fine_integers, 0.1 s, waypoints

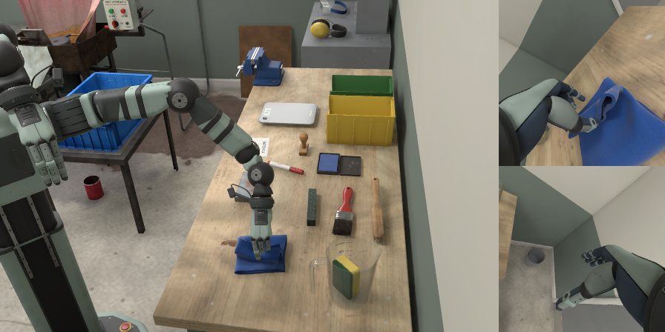R 455 91 492, 0 0 -100, 100 0 0, 81, tips 13 -10 103, 18 89 104, 3 90 105, -11 90 102. L 484 500 49, 0 1 -100, -80 60 0, 26, tips 13 -13 105, 13 -66 105, 5 -37 62, -8 -34 55. Camera 1294 11 980, -71 42 -57, 55 83 -7
45543,9148,49225,22216,22209,-47,8060,1251,-1034,10330,1776,8898,10428,329,8962,10528,-1056,8989,10218,48352,49965,4920,-14111,28016,54,2567,1263,-1306,10464,1264,-6598,10542,549,-3668,6201,-824,-3427,5549

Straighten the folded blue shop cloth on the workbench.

45549,9118,49207,22218,22214,-23,8060,1251,-1032,10330,1776,8897,10428,329,8961,10529,-1056,8988,10219,50153,48623,5046,-14234,27931,75,2582,1259,-1329,10463,1216,-6570,10575,550,-3669,6212,-826,-3426,5560
